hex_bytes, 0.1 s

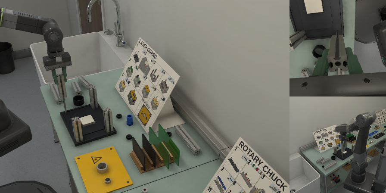R -383 836 1344, 0 100 0, -90 0 -43, 30. Base. Camera 1923, -1 57 82, 100 1 0

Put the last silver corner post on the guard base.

7FF802879800800800FFF800800800
